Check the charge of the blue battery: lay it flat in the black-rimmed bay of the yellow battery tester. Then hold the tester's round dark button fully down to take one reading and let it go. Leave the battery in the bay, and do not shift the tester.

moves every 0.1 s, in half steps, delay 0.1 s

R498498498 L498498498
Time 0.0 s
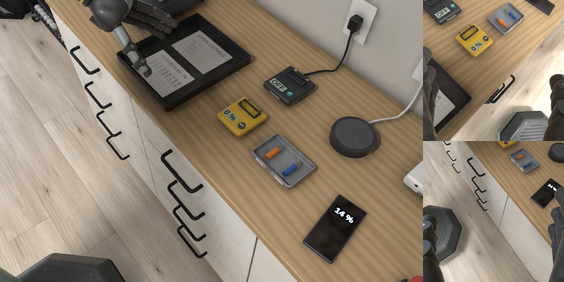C555 R510618266496562578599491511126t500425645i523574647m500574647r477574647e444582181 L471634402570568480481490402126t500576645i523426647m500426647r477426647e387517421

Li500498499r500498499
Li500490495r500490495
Li500486493r500486493
Li500480489r500480489
Li500485491r500485491
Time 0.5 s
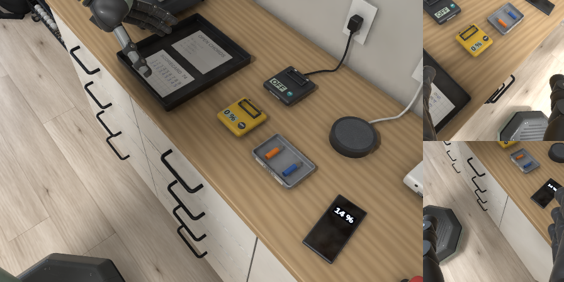C555 R510618266496562578599492511126t500425645i523574647m500574647r477574647e444582181 L471634402570568479481490402126t500576645i523415642m500426647r477415642e387517421

Li500487491r500487491
Li500491493r500491493
hold
hold
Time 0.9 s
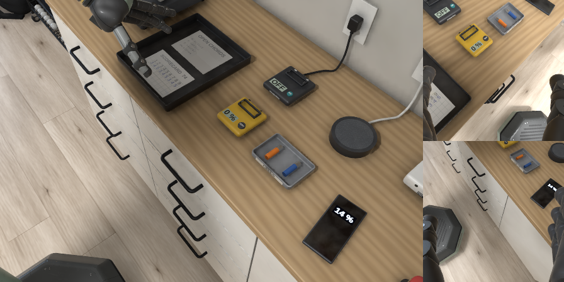C555 R510618266496562578599491511126t500425645i523574647m500574647r477574647e444582181 L471634402570568480481490402126t500576645i523399631m500426647r477399631e387517421

L500500500490494502500t500496500m500504500
L504504502472484506500t500493500m500508500
L508508504450472512500t500490500m500510500
L514512504434462517500t500489500m500510500
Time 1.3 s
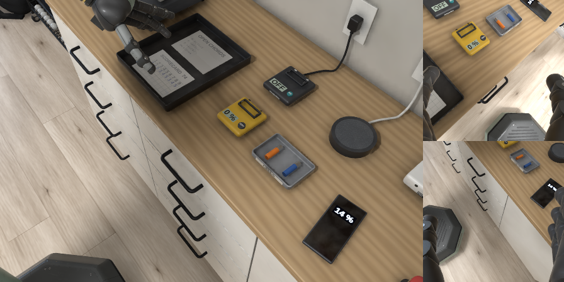C555 R510618266496562578599491511126t500425645i523574647m500574647r477574647e444582181 L472635402570567476490475404121t500571645i523398630m500432647r477398630e387518422

L516512504426458523500t500491500m500510500
L516512504424458527500t500492500m500511500
L518514502424460529500t500494500m500511500
L518514498424460531500t500494500m500511500
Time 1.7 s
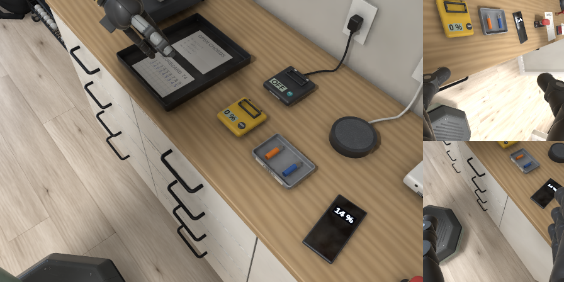C555 R510618266496562578599491511126t500425645i523574647m500574647r477574647e444582181 L475638403568562461525430433097t500560646i523398630m500445647r477398630e387526428

L518514498424460535500t500494499m500511500
L520514498424462537500t500493499m500511500
L522514496426464539500t500492499m500512500
L522516494428466541500t500491500m500512500
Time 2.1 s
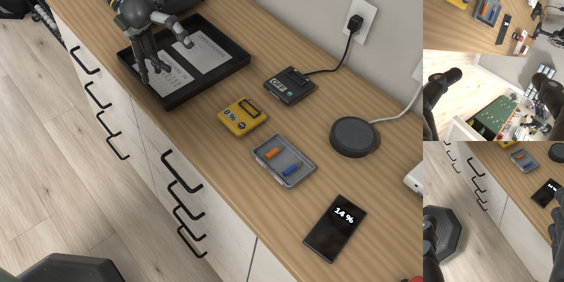C555 R510618266496562578599491511126t500425645i523574647m500574647r477574647e444582181 L480642403567553448557419491077t500553645i523398630m500458647r477398630e388538435

L522516492428468545500t500491500m500512500
L522516490428470547500t500491500m500512500
L524516490430470549500t500491500m500512500
L528516488430472551500t500491500m500512500
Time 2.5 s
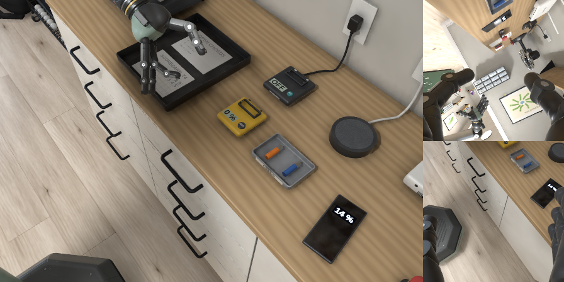C555 R510618266496562578599491511126t500425645i523574647m500574647r477574647e444582181 L486646401564544437576452544054t500544645i523398630m500472647r477398630e391550439

L530518484432474553500t500490500m500506500
L532518480435474557500t500489500m500505500
L534520476437474559500t500488500
L536522474437476561500t500488500
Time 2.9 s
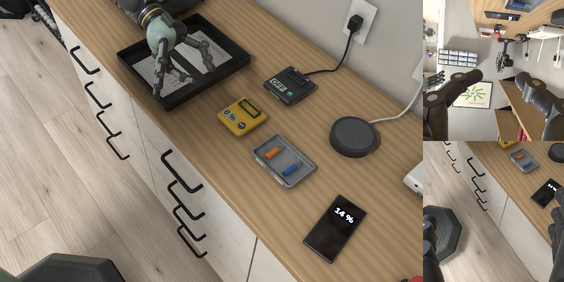C555 R510618266496562578599491511126t500425645i523574647m500574647r477574647e444582181 L493650397562535430571514569034t500533645i523398630m500481647r477398630e396562441

L540522470441476565500t500494500
L546524464445476569500t500494498i500501501m500510496r500501501
L552526454453476570500t500498500i500500499m500500499r500500499
L558530447461474570500t500495500m500498500
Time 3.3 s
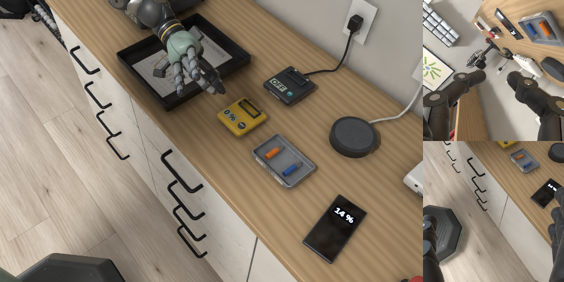C555 R510618266496562578599491511126t500425645i523574647m500574647r477574647e444582181 L502656390558533426537571560020t500524645i523398630m500486645r477398630e403573441

L560528447475474564500t500496499i500500499m500503499r500500499
L554526450490476554500t500491497i500501501m500513495r500501501
L548522452504478544500t500498500i500496496m500498501r500496496
L546522452514480538500i500496496r500496496
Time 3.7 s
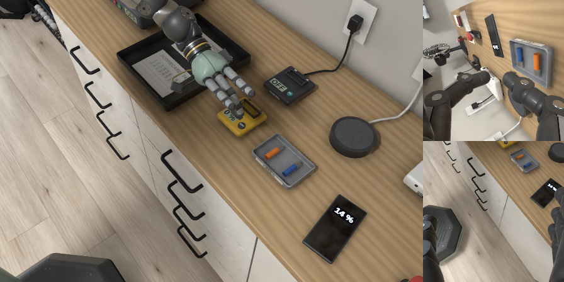C555 R510618266496562578599492511126t500425645i523574647m500574647r477574647e444582181 L515663379554547430490586550009t500518643i523402633m500491643r477402633e412581439

L544520456524480532500
L542520458530482526500i500498498r500498498
L540520458536484522500e574522467
L538522460540484522500i500498498r500498498
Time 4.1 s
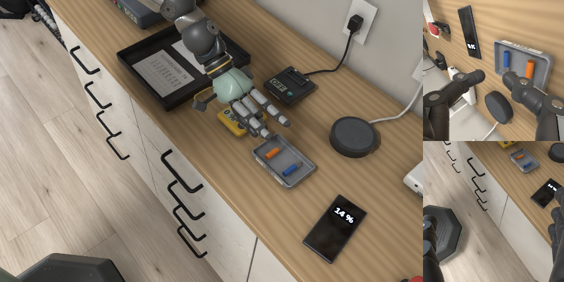C555 R510618266496562578599491511126t500425645i523574647m500574647r477574647e444582181 L525668370550569448465571561019t500519645i523403634m500483646r477403634e422587435

L536520462544484520500
L534522466548484518500
L534522468552486516500
L532522470554488514500
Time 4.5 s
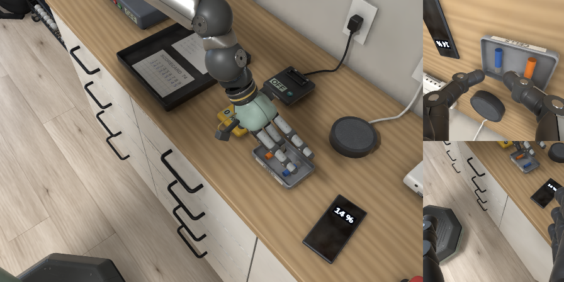C555 R510618266496562578599491511126t500425645i523574647m500574647r477574647e444582181 L533674364544588480449542575019t500520645i523404635m500482647r477404635e441591424

L528520474550488512500
R496498500 L522520478544488512500
L514516486536490510500
L508512490526492506500
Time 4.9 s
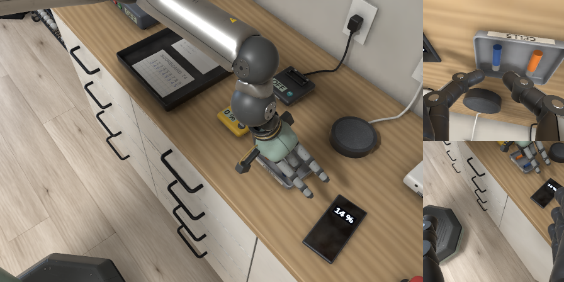C555 R510618266496562578599491511126t500425645i523574647m500574647r477574647e444582181 L540678359536592515441511580019t500520645i523404635m500482647r477404635e462594403

L502508496516496504500
hold
hold
hold
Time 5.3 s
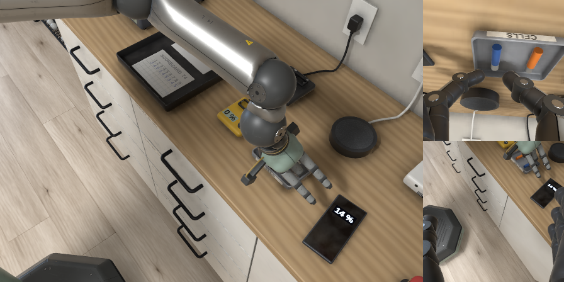C555 R510618266496562578599491511126t500425645i523574647m500574647r477574647e444582180 L541679359533591525438501579019t500520645i523404635m500482647r477404635e468594392

L498500500
L500502502
L508508508
L516516516
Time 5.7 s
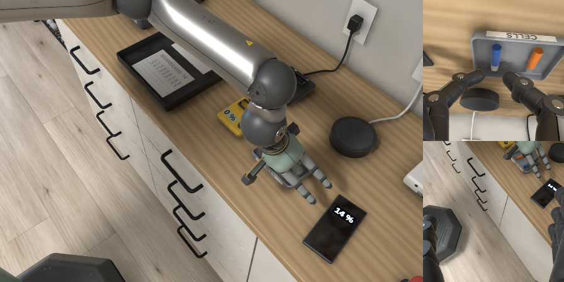C555 R510618266496562579599491511126t500425645i523574647m500574647r477574647e444582181 L541680359533591525439501579019t500520645i523404635m500482647r477404635e468594392

L520524520500498498500
L518528518
L512530510
L506530504
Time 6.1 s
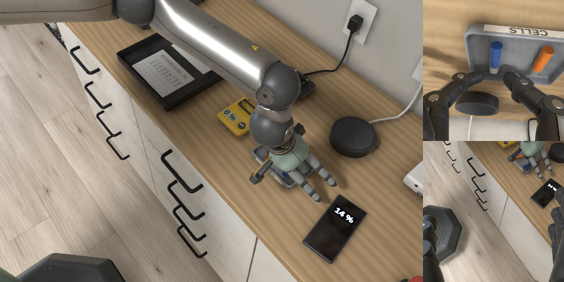C555 R510618266496562578599491511126t500425645i523574647m500574647r477574647e444582181 L545686363533591525438501578019t500520645i523404635m500482647r477404635e468596391

L500526502
L498520502500500500500
L498512500
L496508500
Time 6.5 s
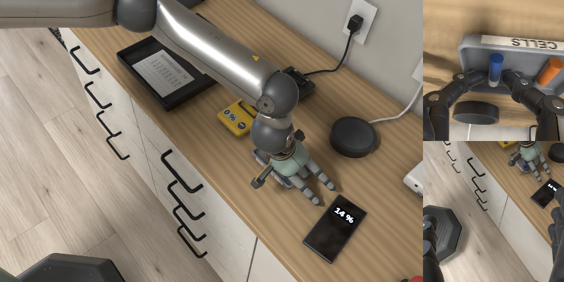C555 R510618266496562578599491511126t500425645i523574647m500574647r477574647e444582181 L546691363533591525438501578018t500519645i523404635m500483646r477404635e468599389

hold
Lm500498501
Lt500501501
hold
Lt500500501i500493494m500501500r500493494
L496504500t500496501m500505500
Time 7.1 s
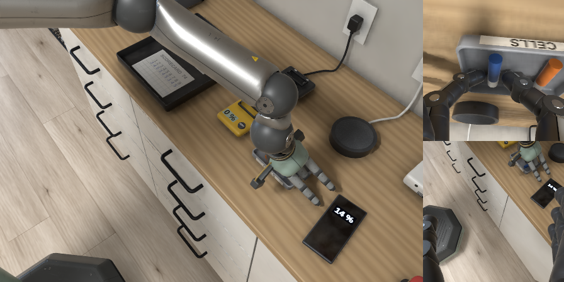C555 R510618266496562579599491511126t500425645i523574647m500574647r477574647e444582181 L546691363534591525438501578018t500519644i523404635m500483647r477404635e468599389

L496502500
Lt500496500m500505500e504496494
Lt500495500m500505500
Lt500495500m500505500
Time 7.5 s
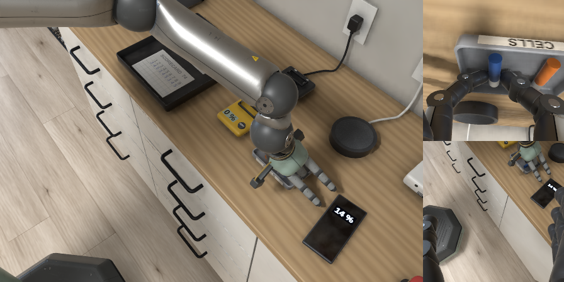C555 R510618266496562579599491511126t500425645i523574647m500574647r477574647e444582181 L546691364533591526438501578011t500516645i523400631m500488647r477400631e468598389

Lt500499500m500501500
Lt500497498i500499499m500506497r500499499
Lt500493497i500502502m500510495r500502502
Lt500493497i500506505r500506505
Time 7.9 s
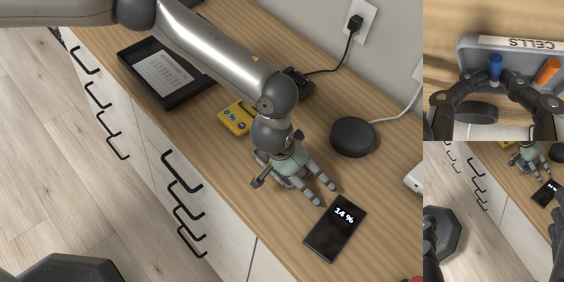C555 R510618266496562578599491511126t500425645i523574647m500574647r477574647e444582181 L546691364533591526438501578008t500516645i523400632m500490647r477400632e468598389

Li500507506r500507506
Li500507505r500507505
L496498500i500506504r500506504
L496480502i500505503r500505503
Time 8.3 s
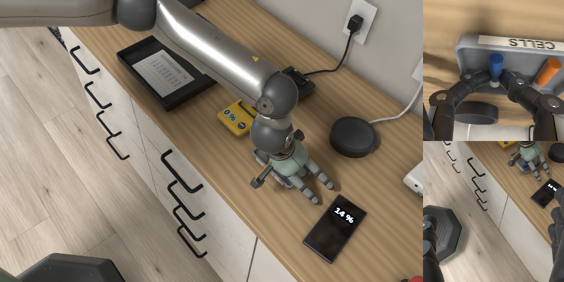C555 R510618266496562578599491511126t500425645i523574647m500574647r477574647e444582181 L546691364533591525438501578007t500515645i523408638m500490646r477408638e468598389

L492460508498506500500t500494498i500506504m500508497r500506504
L486440524498522500500t500496499m500505498
L476436538500540500500t500497499i500501500m500504499r500501501
L470442550500554498500t500496499i500497498r500497498
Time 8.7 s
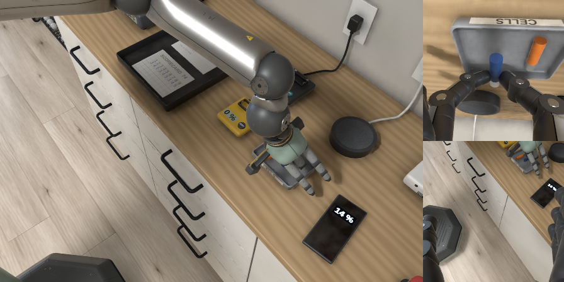C555 R510618266496562579599492511126t500425645i523574647m500574647r477574647e444582181 L544682367536591521447501585007t500515645i523414642m500490646r477414642e466595396

L468458554498560500500m500506498r500495496
L471470558498562500500t500495498i500500499m500507497
L471478558498562500500t500495498i500501500m500508496r500500499
L469484556498562500500t500494498i500503502m500509496r500505503
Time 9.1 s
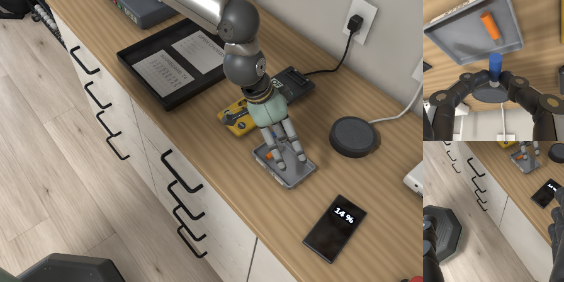C555 R510618266496562578599491511126t500425645i523574647m500574647r477574647e444582181 L538674378541591503489502599007t500515645i523412640m500490647r477410638e452587417

L469488560498564500500i500506503m500509496r500507504
L467494562498564500500i500507504r500507504
L467498562498562500500r500507504
L467504564498562500500i500504502r500506503
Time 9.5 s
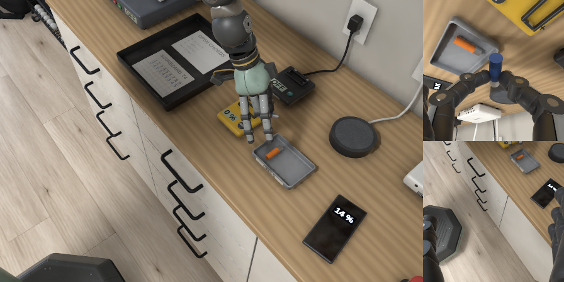C555 R510618266496562578599491511126t500425645i523574647m500574647r477574647e444582181 L531672391537591482535504593007t500515645i523418643m500490646r477417642e439583428

L467508564498562500500e492488506
L467514562498556500500
L469518558498546500500
L472522544500530500500
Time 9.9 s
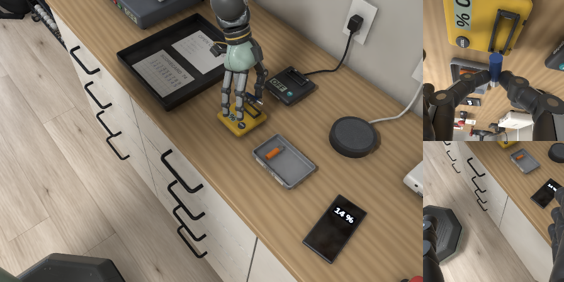C555 R510618266496562578599491511126t500425645i523574647m500574647r477574647e444582181 L524675405526591467571505570007t500515645i523421645m500490646r477421645e435581430

L482516530502516500500
L488508514t500495498m500507497
Lt500497499i500497498m500504499r500496498
Li500493496r500493496
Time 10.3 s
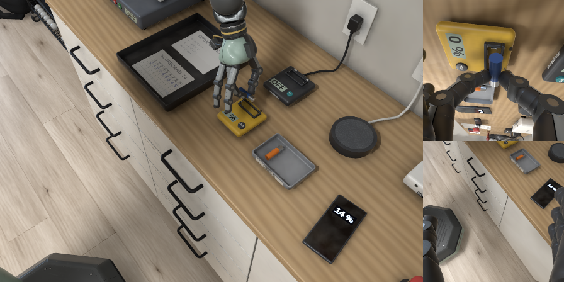C555 R510618266496562578599491511126t500425645i523574647m500574647r477574647e444582181 L521679411522591464579505562007t500515645i523421645m500490646r477422645e435582430

Li500492496r500491495
Li500493496m500505498r500492496
hold
L496496496i500496498r500497498
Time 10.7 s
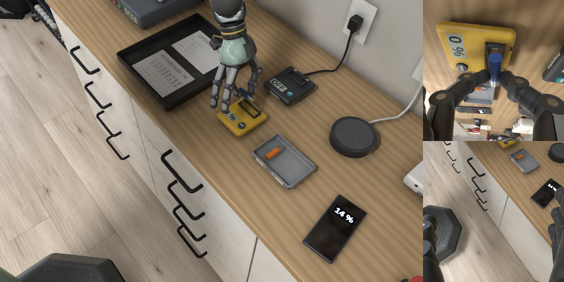C555 R510618266496562578599491511126t500425645i523574647m500574647r477574647e444582181 L521679410522591464578505562008t500515645i523413640m500489647r477412640e435582430

hold
hold
L504504488500504500500
L512512480500508500500
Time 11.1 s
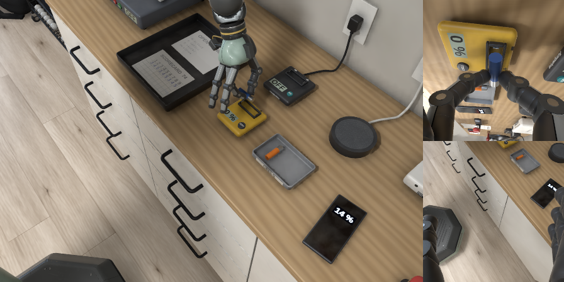C555 R510618266496562578599491511126t500425645i523574647m500574647r477574647e444582181 L521678410522591464579505562008t500515645i523409638m500489647r477410639e435582430

L512518480
L506520486500504500500
L500516492
L498510496
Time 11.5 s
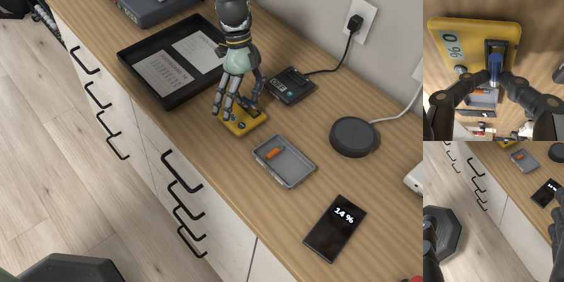C555 R510618266496562578599492511126t500425645i523574647m500574647r477574647e444582181 L523683406520591463581506558008t500515645i523409639m500489647r477410638e439584427

L496506498500500498500
L498504498
hold
L498498498
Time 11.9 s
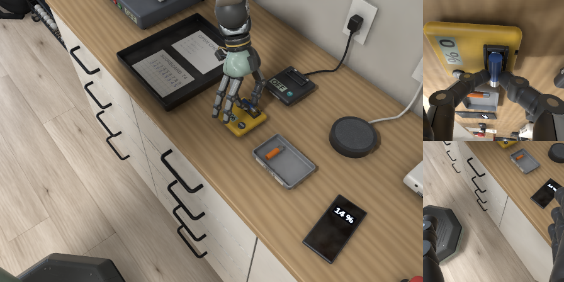C555 R510618266496562578599491511126t500425645i523574647m500574647r477574647e444582181 L523685407520591463581505558008t500515645i523409639m500489647r477410638e440585427

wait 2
Lt500498499m500504498r500499500
Lt500499500m500501500r500499500
L498496498t500501500m500499500r500501500
Lr500501500
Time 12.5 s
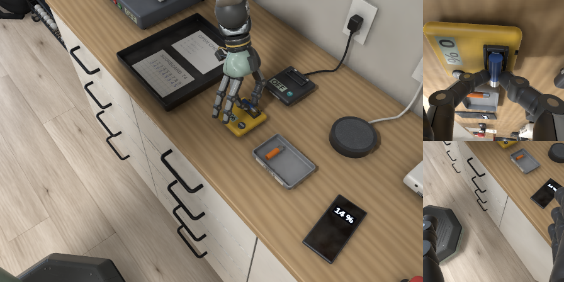C555 R510618266496562578599491511126t500425645i523574647m500574647r477574647e444582181 L523685406520591463581505558008t500515645i523409639m500489647r477409638e440585427

Lt500501500m500499500
Lt500504500i500495496m500495500r500494496
Lt500505500i500492494m500493500r500492495
Lt500504500i500491493r500490493
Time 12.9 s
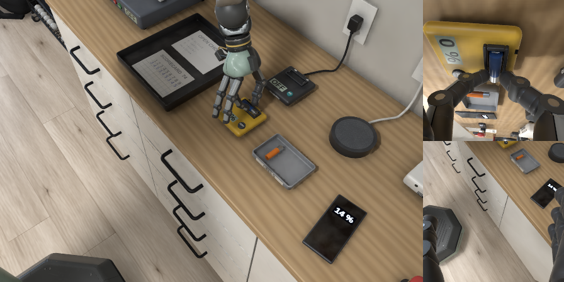C555 R510618266496562578599491511126t500425645i523574647m500574647r477574647e444582181 L523685406520591463581505558011t500516645i523409638m500487647r477409638e440585427

Lt500502500i500493494m500497500r500493494
L496488494i500495496r500495496
L492472488500498500500
L484464474498492504500
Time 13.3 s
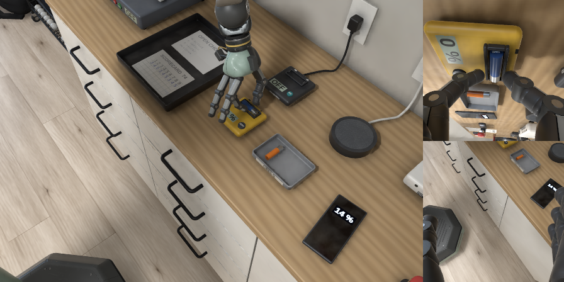C555 R510618266496562578599492511126t500425645i523574647m500574647r477574647e444582181 L523684406520591463581505558020t500520645i523399631m500482647r477399631e439585427

L472468454494480510500
L465480440492472514500
L463498436490468516500
L470514446490472514500
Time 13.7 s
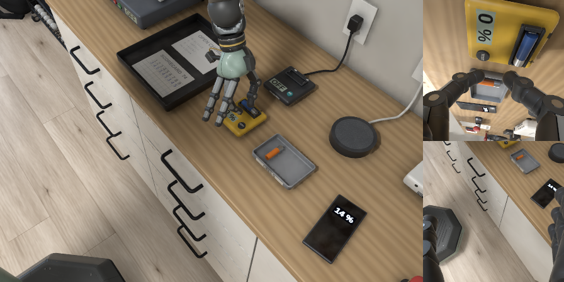C555 R510618266496562578599491511126t500425645i523574647m500574647r477574647e444582181 L518678397520591463573512568020t500520645i523398629m500482647r477398629e434582430

L480524462494484508500
L490526480498494504500
L496522492
L498514498
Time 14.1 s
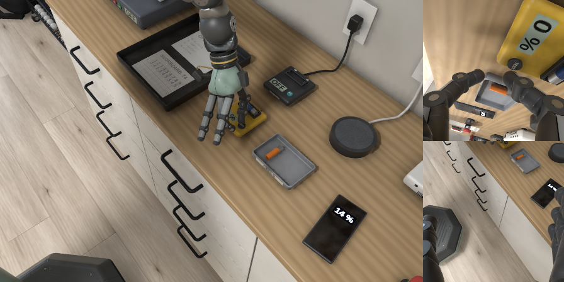C555 R510618266496562578599492511126t500425645i523574647m500574647r477574647e444582181 L514683389518590461561520576020t500520645i523398629m500482647r477398630e433585431

L496510498
L496506498
hold
hold
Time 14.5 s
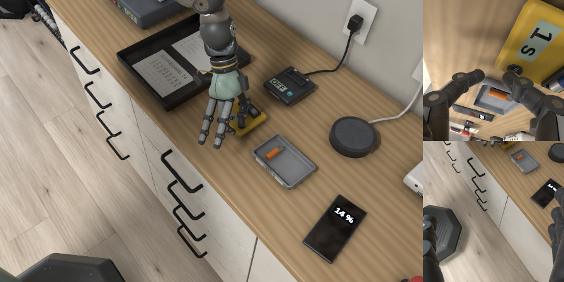C555 R510618266496562578599491511126t500425645i523574647m500574647r477574647e444582181 L514685389519590461561520576019t500519645i523398629m500482647r477398630e434586430

L496504500
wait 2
Lt500502501
hold
L496504498
hold
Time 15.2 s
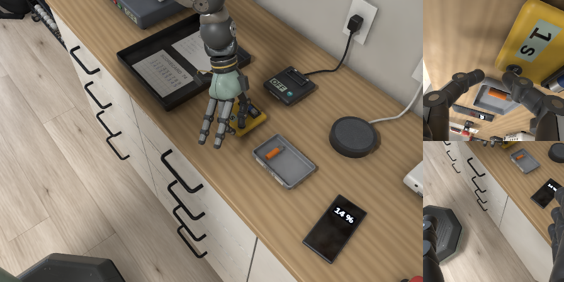C555 R510618266496562578599491511126t500425645i523574647m500574647r477574647e444582181 L514685389519590461561520576019t500519644i523398629m500482647r477398630e434586430

hold
Lt500503502
hold
hold
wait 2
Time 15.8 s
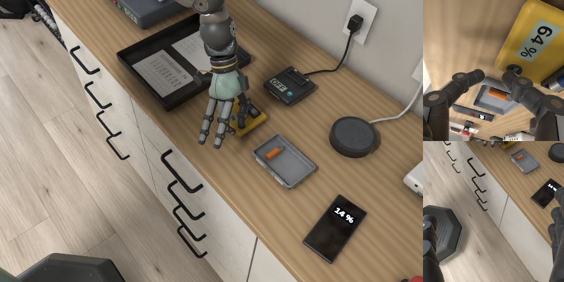C555 R510618266496562578599491511126t500425645i523574647m500574647r477574647e444582181 L514685389519590462561520576019t500519645i523398629m500482647r477398630e434586430

Lt500504501
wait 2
L492484500t500507501m500497500
L486458506t500511501m500494500
L474428520498500498500t500513500m500491500
L456408532498500496500m500489500
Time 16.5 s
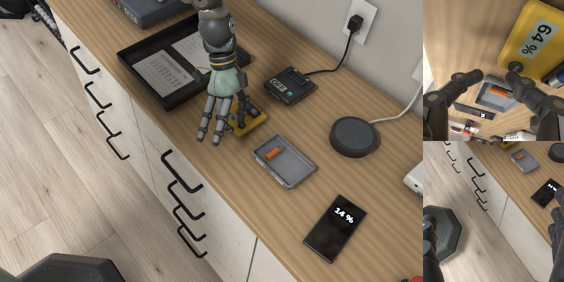C555 R510618266496562578599492511126t500425645i523574647m500574647r477574647e444582181 L513681390518590462561520576026t500524646i523398630m500480647r477398630e432584431

L440406545496500496500t500509499m500488500
L436416549494502494500t500509500m500488500
L442432543494502494500t500507500
L456450530496500496500
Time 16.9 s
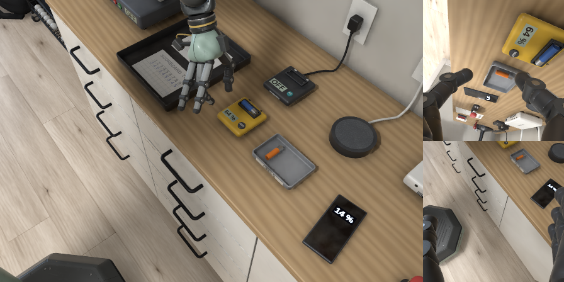C555 R510618266496562578599491511126t500425645i523574647m500574647r477574647e444582181 L502662399522589459562520576051t500535645i523398630m500467647r477398630e415576439

L476472516
L492490504
L498498498
hold
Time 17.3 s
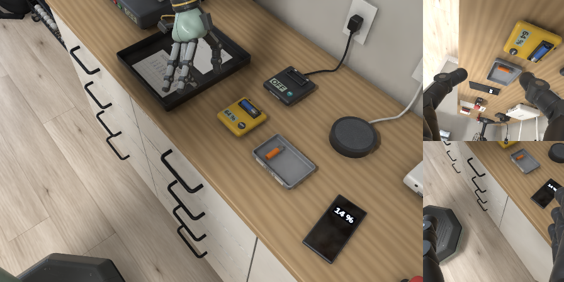C555 R510618266496562578599491511126t500425645i523574647m500574647r477574647e444582181 L496656403524587458562520576059t500539645i523398630m500462647r477398630e407573441

R496498498
hold
hold
L496498498
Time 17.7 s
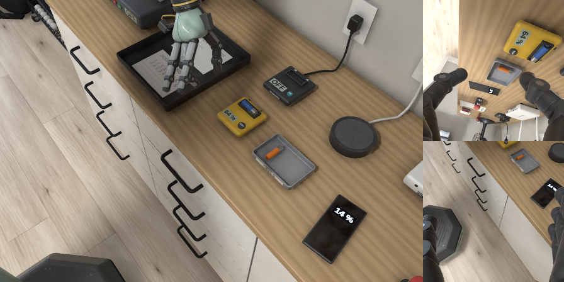C555 R510618266496562578599491511126t500425645i523574647m500574647r477574647e444582181 L496656403523587458562520576059t500539645i523398630m500462647r477398630e407573441

hold
hold
hold
hold
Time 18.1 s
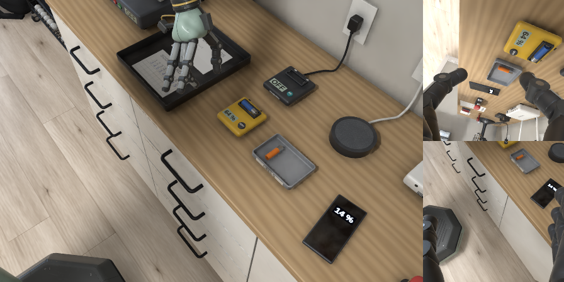C555 R510618266496562578599491511126t500425645i523574647m500574647r477574647e444582181 L496656403523587458562520576059t500539645i523398630m500462647r477398630e406573441

hold
hold
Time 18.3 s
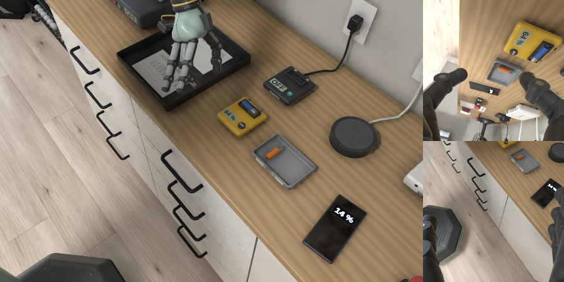C555 R510618266496562578599491511126t500425645i523574647m500574647r477574647e444582181 L496656403523587458562520576059t500539645i523398630m500462647r477398630e406573441

hold
hold
hold
hold
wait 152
done
